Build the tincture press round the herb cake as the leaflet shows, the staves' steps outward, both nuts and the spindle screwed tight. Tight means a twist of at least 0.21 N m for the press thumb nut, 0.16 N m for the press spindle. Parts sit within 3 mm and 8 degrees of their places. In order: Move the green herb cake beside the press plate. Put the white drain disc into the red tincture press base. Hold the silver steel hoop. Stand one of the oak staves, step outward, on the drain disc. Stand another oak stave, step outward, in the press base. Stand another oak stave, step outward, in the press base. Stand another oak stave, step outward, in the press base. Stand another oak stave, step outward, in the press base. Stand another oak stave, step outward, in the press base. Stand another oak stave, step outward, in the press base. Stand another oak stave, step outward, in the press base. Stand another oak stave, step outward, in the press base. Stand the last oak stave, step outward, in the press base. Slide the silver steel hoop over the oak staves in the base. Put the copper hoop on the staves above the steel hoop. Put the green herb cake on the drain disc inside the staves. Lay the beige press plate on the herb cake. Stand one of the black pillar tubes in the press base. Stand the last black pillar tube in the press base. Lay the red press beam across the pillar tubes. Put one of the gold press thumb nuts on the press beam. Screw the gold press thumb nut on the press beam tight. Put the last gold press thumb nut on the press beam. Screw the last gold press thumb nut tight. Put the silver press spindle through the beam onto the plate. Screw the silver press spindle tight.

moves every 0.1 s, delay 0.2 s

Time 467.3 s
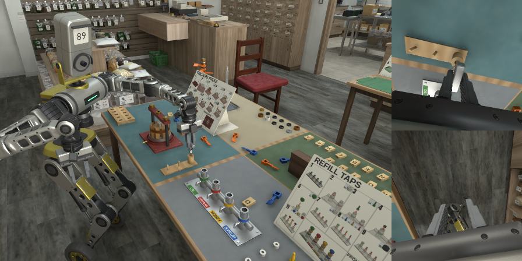C528 R396660455500600500418500443038e327627449 L494678538506599489586500550015e444626599

L500483500
L500483500501500500500
L500484501
L500487500
L500490500
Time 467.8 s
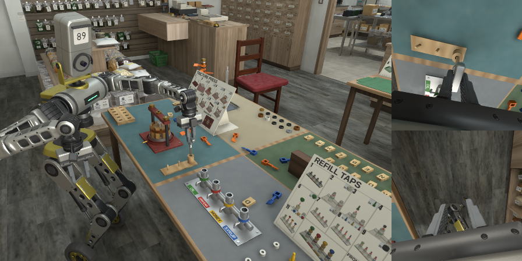C528 R396660455500600500418500443038e327627449 L495670538506599490586500550015e443622597

hold
hold
hold
L499495503500496500500
L497489506500491500500
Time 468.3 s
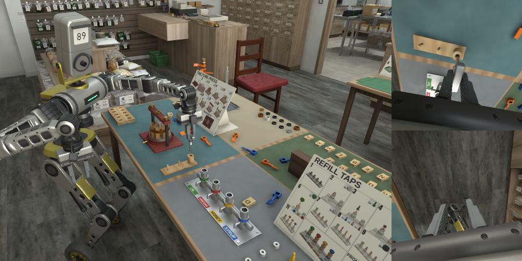C528 R396660455500600500418500443038e327627449 L495667538506599490586500550015e442620596

L496484510500487500500
L494481512500484500500
L493480512500482500500
L493480511500482500500
L492482513500482500500
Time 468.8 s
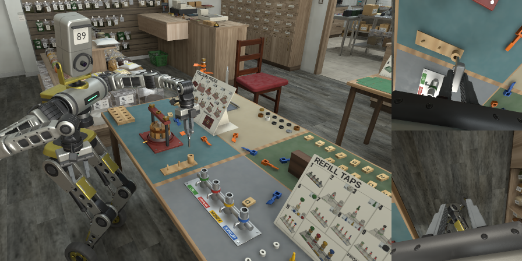C528 R396660455500600500418500443038e327627449 L492660542508599491574500567015e445617603

L490483515500482500500
L490484517500482500500
L490484517500482500500
L490484518500482501500
L490484519500482501500e500488520
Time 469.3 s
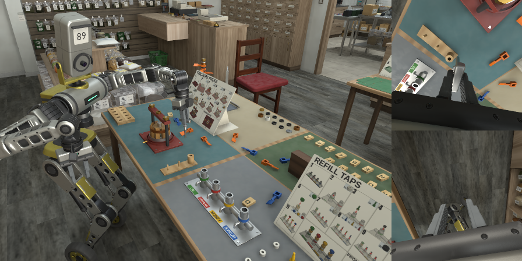C528 R396660455500600500418500443038e327627449 L488651550511599494548499588015e447612613

L491484519500482500500
L490484518500482500500
L489484518500482500500
L489484518500482500500
L489484518500482500500
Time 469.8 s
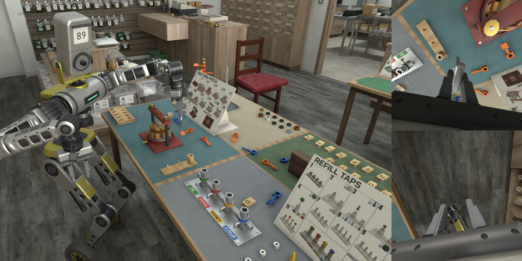C528 R396660455500600500418500443038e327626449 L483643560512599498516500599015e447606624

L489484519500483501500
L490484519500482501500e494486515
L490486518500482500500e492482514
L488489516500482500500
L487492516500482500500e493487514
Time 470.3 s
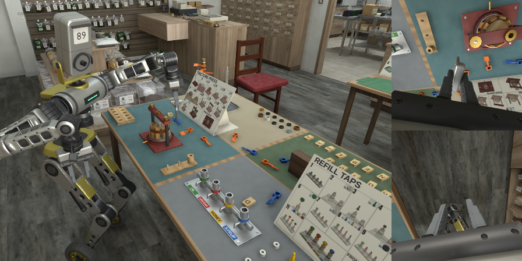C528 R396660455500600500418500443038e327627449 L477635570512599502483500599015e445601632

L487496516501482500500e491486514
L487497515500482500500
L487498514500482501500
L488497513500483501500
L487497513500483500500
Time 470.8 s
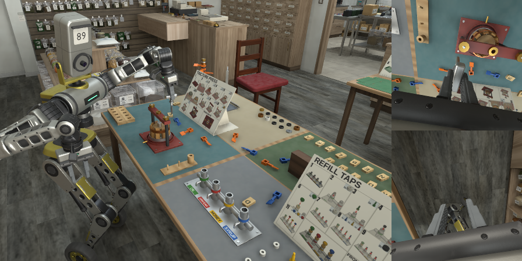C528 R396660455500600500418500443038e327627449 L470632578511599505452501588015e441594640

L486498513500482500500
L486498514500482500500e491490513
L486498514501482501500e488486512
L486497514500482500500
L486499514500482500500
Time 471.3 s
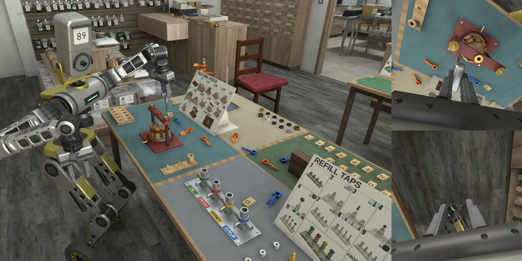C528 R396660455500600500418500443038e327627449 L463631585508599509426500567015e438592647

L486499515500482500500
L485499515500482501500
L486500514500483500500e489492513
L487503512500484500500e487489511
L488506509500486500500
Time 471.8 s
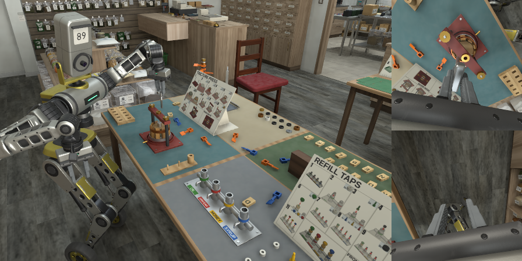C528 R396660455500600500418500443038e327627449 L455631593505599511408500539015e433589654

L491509507500488500500
L495509505501493501500
L498507502
L500505500500500500500
L500503500
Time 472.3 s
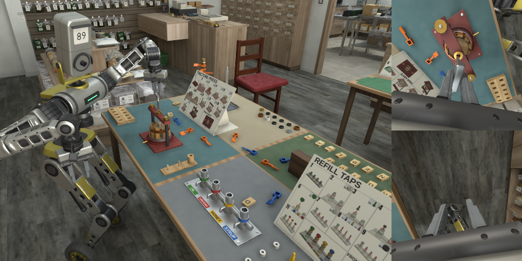C528 R396660455500600500418500443038e327627449 L451635597502599512402500520015e429587659

hold
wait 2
L500500500
L500501500
L500502500
L499502499
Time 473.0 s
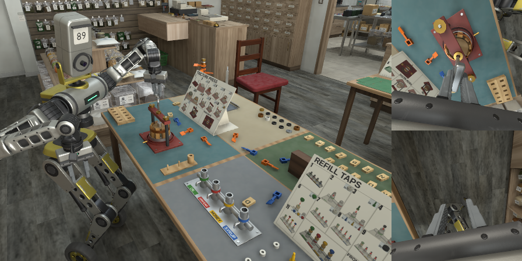C528 R396660455500600500418500443038e327627449 L451636597502599512402500520015e430587659

L499502499
L500502499
L500503500
L500504500
L500503500
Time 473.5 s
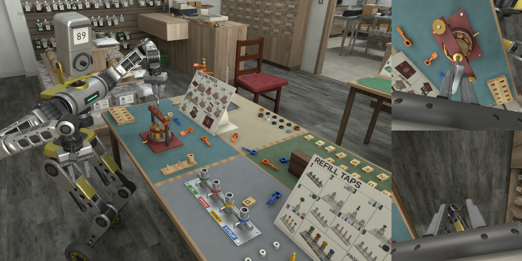C528 R396660455500600500418500443038e327627449 L450638596502599512402500520015e430588659

L500502500
L500502500
L500502499
hold
hold
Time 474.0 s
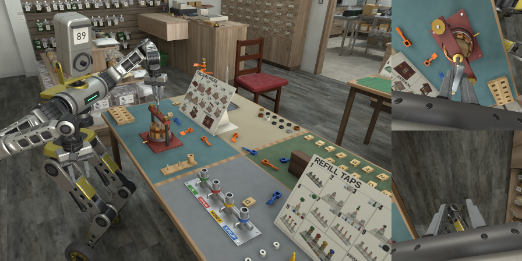C528 R396660455500600500418500443038e327627449 L450640596502599512402500520015e430588659

hold
L500502500
L500505500
L500508500
L500510500
L500511500
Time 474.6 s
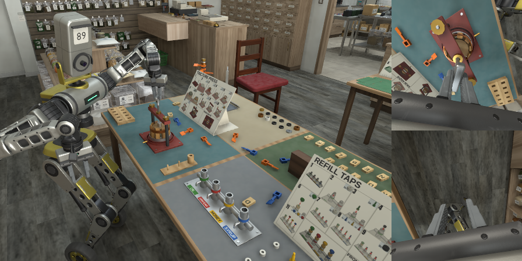C528 R396660455500600500418500443038e327627449 L450641596502599512402500520015e431589659

L500511500
L500510500
L501509500
L501507500e500500500
L500506500
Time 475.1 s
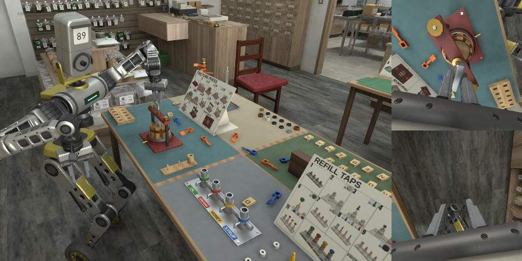C528 R396660455500600500418500443038e327627449 L450647596502599512402500520015e432591660

hold
L500502499
hold
hold
hold
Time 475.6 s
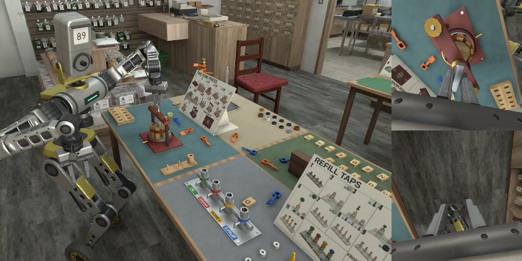C528 R396660455500600500418500443038e327627449 L450650596502599512402500520015e432591660

L500500500
L500501500
L500502499
L500502499
L500502499
L501502499
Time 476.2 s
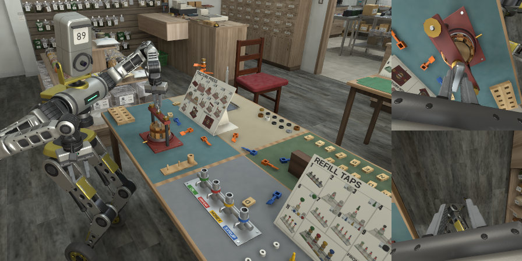C528 R396660455500600500418500443038e327627449 L450651596502599512402500520015e432592660

L501502499
L501502499
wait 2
L501501499499500500515
L501500499499500500510
hold
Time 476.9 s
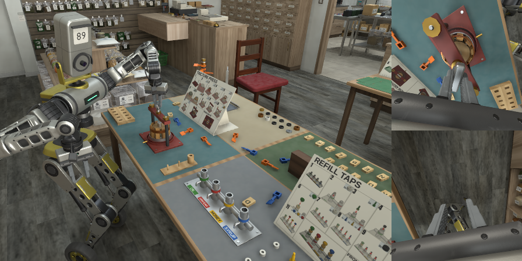C528 R395660455500600500418500443038e327627449 L450651597502599513402500520015e433592660

L500499500
hold
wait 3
L500500500499500500500
L500500499498500501500
L500500499496500501500
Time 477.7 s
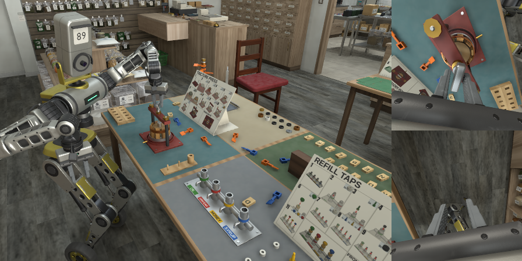C528 R396660455500600500418500443038e327627449 L451651596502599512402500520025e433592660

L500500498495500501500
L499500499495500501500
L499500499495500501500
L499500499496500501500
L499500500497500501500
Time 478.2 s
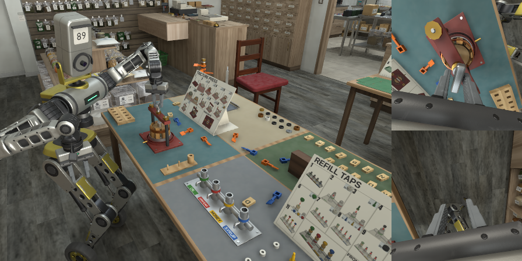C528 R396660455500600500418500443038e327627449 L451651596501600505402500520025e432594663

hold
hold
hold
L500500499500500500495
hold
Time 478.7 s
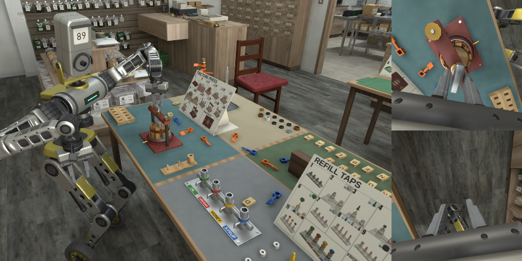C528 R396660455500600500418500443038e327627449 L450651596500600500402500520025e431595665

L500500500500500500495
hold
L500500500500500500495
hold
hold
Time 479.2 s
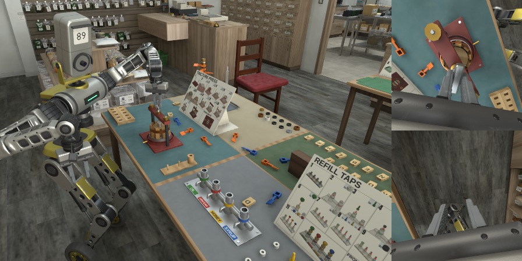C528 R396660455500600500418500443038e327627449 L450651595500600500402500520016e431595665

hold
L501500500500512500500
L501500500500526500500
L501501500500539500500
L501501500500548500500e503506501
L501501500500553500500
L501501500500554500500
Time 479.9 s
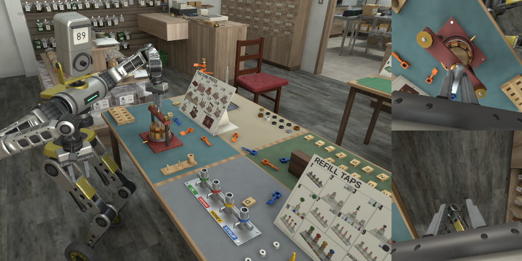C528 R395660455500600500418500443038e327627449 L450651595500600500414500551016e432597665

L502501500500554500500
L502501500500554500500e503507501
L502501500500554500500
L501501499500554500500
L501501499500554500500
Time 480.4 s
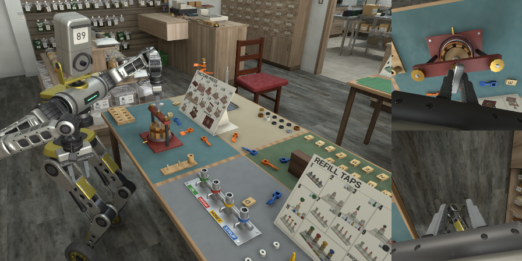C528 R395660455500600500418500443038e327627449 L450651596500600500493500600016e434601666

L501501499500554500500e502506500
L501501499500554500500
L501501499500554500500
L501501499500554501500
L500501499500555501500e503505500
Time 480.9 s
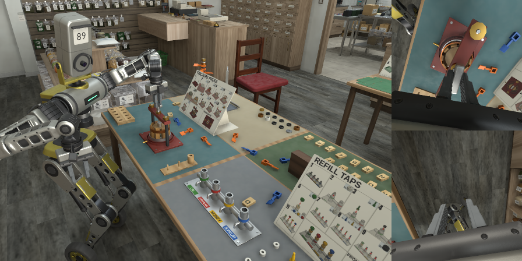C528 R395660455500600500418500443038e327627449 L450651596500600500579499561016e436605666

L500501499500555500500
L500501499500554500500
L500501499500554500500
L501501499500554500500e502505499
L500501499500554501500
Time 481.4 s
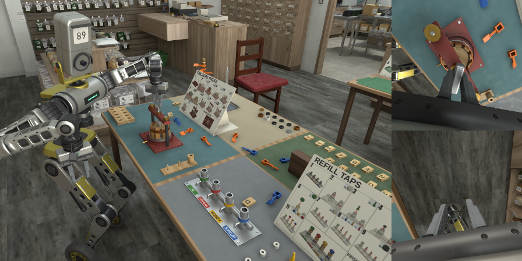C528 R396660455500600500418500443038e327626449 L450651596500600500595500468016e437608666

L500501499500554501500
L500501499500554500500
L500501499500554500500e501505499
L499501499500554500500
L499502499500554500500
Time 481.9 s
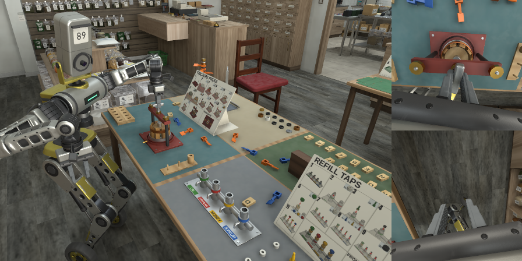C528 R396660455500600500418500443038e327627449 L450651596500600500526500403016e438612665

L499502499500554501500
L499502499500552501500e502504498
L499501499500542500500
L499501499500529500500
L499501499500515500500
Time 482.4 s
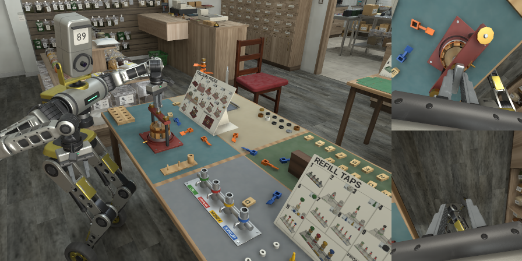C528 R396660455500600500418500443038e327627449 L450652595500600500435500424016e439615664

L500501499500506500500
hold
hold
L500501499500499500540
L500501499500499500540
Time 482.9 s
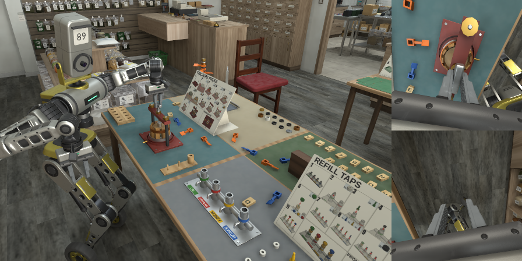C528 R396660455500600500418500443038e327627449 L450652595500600500416500446016e440615664

L500501500500500500540
L499500500500500500522
hold
hold
L501500500500498500500
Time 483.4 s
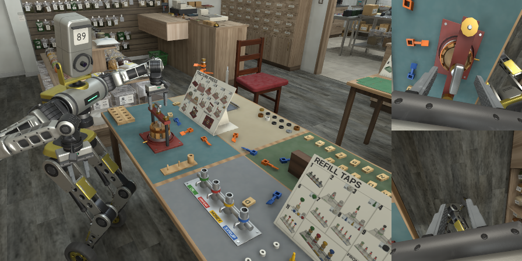C528 R396660455500600500418500443038e327627449 L450652595500600500416500445078e440615664

L501500501500488500500
L501500501500475500500
L500500501500462500500
L500500500500452500500e498493502
L500500500500447500500
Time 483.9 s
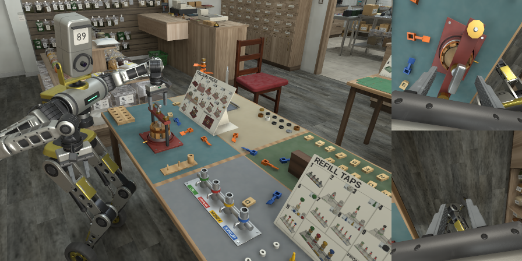C528 R396660455500600500418500443038e327627449 L450652595500600500427500431078e440615664

L500500500500446500500
L500501500500447500500
L500500500500447500500e497493501
L500500500500446500500
L500499499500446500500
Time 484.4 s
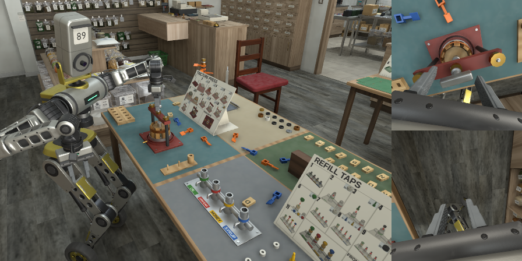C528 R396660455500600500418500443038e327627449 L450652595500600500512500401078e439613665

L500500499500447500500
L500500500500447500500e497492502
L500499501500446500500
L499499500500446500500
L499500500500447500500
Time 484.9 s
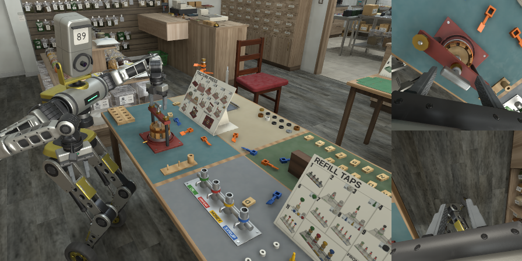C528 R396660455500600500418500443038e327627449 L450652595500600500589500455078e438609665

L500500500500447499500e497492501
L500500500500446499500
L500500499500446500500
L500501500500447500500
L501500500500447500500e496492500
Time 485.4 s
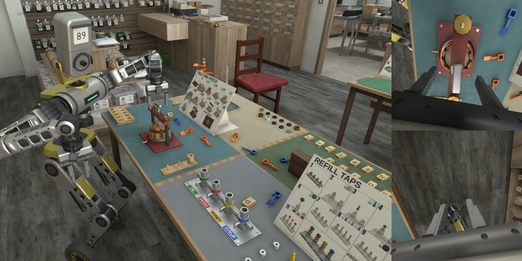C528 R396660455500600500418500443038e327627449 L450652595500600500587500549078e436605666

L500500500500446500500
L500500500500446500500
L500500500500446500500
L500500500500449500500e496491500
L500500500500459500500
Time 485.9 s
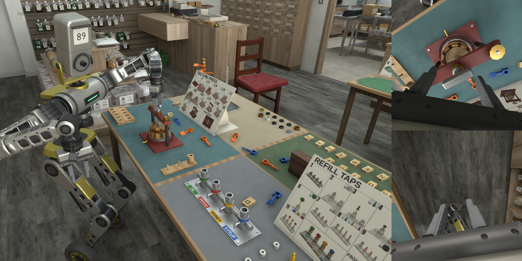C528 R396660455500600500418500443038e327627449 L450652595500600500507500600078e435602665

L499500501500471500500
L499500501500484500500
L500500500
hold
hold
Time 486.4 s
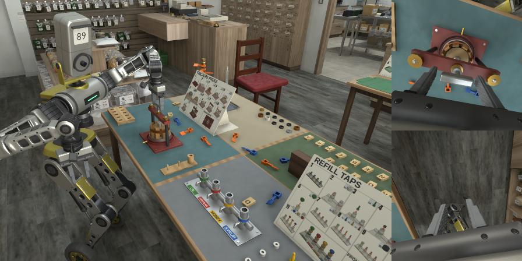C528 R396660455500600500418500443038e327627449 L450652595500600500445500584078e433599666

hold
L500500500500500500495
hold
L500500500500500500495
hold
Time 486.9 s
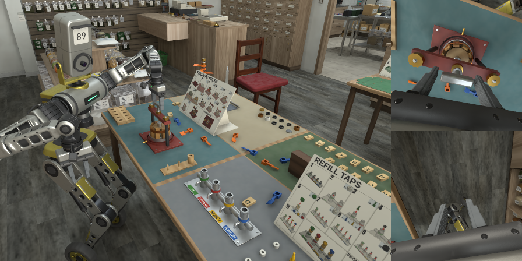C528 R396660455500600500418500443038e327627449 L450652595500600500445500583073e433599665

L500500500500500500495
hold
L500500500500500500495
hold
L501500500500500500495
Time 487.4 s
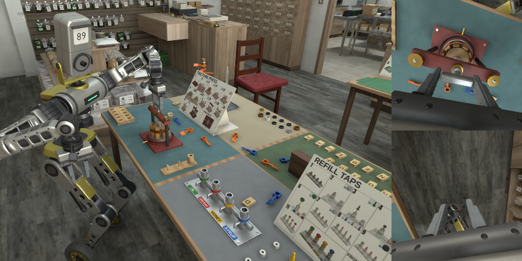C528 R396660455500600500418500443038e327627449 L450652596500600500445499583060e433599665

hold
L501500499500507500495
L501500499500518500500
L501500499500532500500
L501501499500544500500
L501501499500551500500e503505500
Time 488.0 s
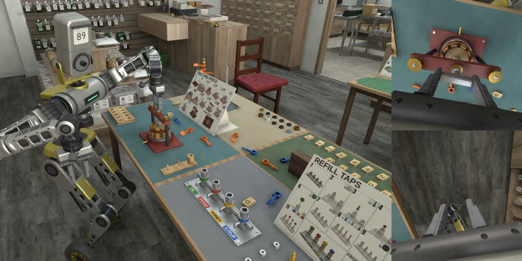C528 R396660455500600500418500443038e327627449 L450652596500600500460500592060e434600665

L501501499500554500500
L501501499500555500500
L501500499500555500500
L501500499500554500500e502506500
L501500499500554500500
